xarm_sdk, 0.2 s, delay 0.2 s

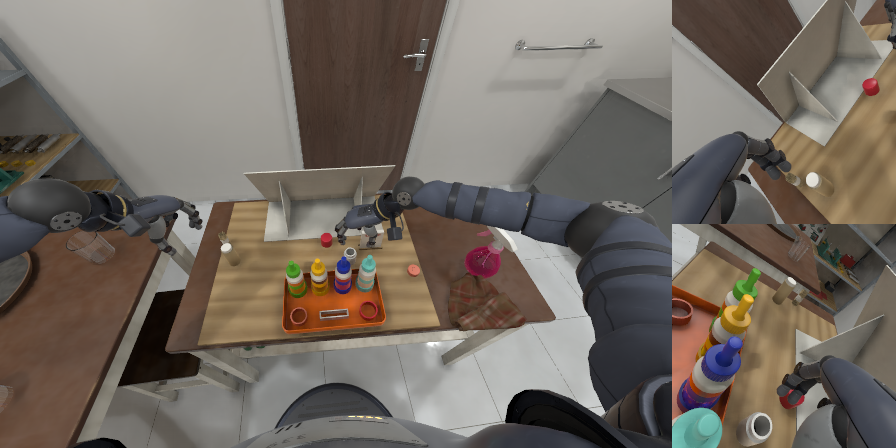R 524 -100 135, -1 0 -100, 32 95 -1, 58, tips 15 10 124, 24 83 125, 6 83 126, -10 40 66, -22 40 59. L 479 301 268, 0 0 -100, -92 39 0, 60, tips 15 -9 125, 24 -84 126, 6 -84 126, -10 -40 66, -21 -39 59. Base. Camera 127 -7 702, 63 -6 -77, -9 -100 0
right.set_servo_cartesian([523.9, -100.0, 135.0, -179.6, -0.3, 161.3])
right.set_gripper_position(514)
right.move_thumb(14.6, 10.3, 124.2)
right.move_index(23.7, 83.3, 125.3)
right.move_middle(6.0, 83.4, 125.6)
right.move_ring(-9.7, 40.1, 66.0)
right.move_little(-21.7, 39.6, 59.1)
left.set_servo_cartesian([479.4, 301.0, 268.1, 179.8, 0.2, -112.8])
left.set_gripper_position(528)
left.move_thumb(14.8, -9.2, 124.7)
left.move_index(23.6, -83.9, 125.8)
left.move_middle(6.5, -83.8, 125.5)
left.move_ring(-9.7, -40.1, 65.8)
left.move_little(-20.9, -39.3, 59.2)
base.move(0.0, 0.0, 0.0)

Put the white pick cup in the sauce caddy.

right.set_servo_cartesian([538.3, -88.6, 97.2, -180.1, 0.0, 165.2])
right.set_gripper_position(517)
right.move_thumb(14.7, 10.1, 124.2)
right.move_index(23.6, 83.5, 125.3)
right.move_middle(6.0, 83.5, 125.6)
right.move_ring(-9.8, 40.1, 66.1)
right.move_little(-21.6, 39.6, 59.1)
left.set_servo_cartesian([479.2, 300.9, 268.2, 179.8, 0.2, -112.8])
left.set_gripper_position(529)
left.move_thumb(14.9, -9.0, 124.7)
left.move_index(23.6, -84.1, 125.8)
left.move_middle(6.5, -84.0, 125.6)
left.move_little(-20.6, -39.3, 59.3)
base.move(-0.2, 0.0, 0.0)
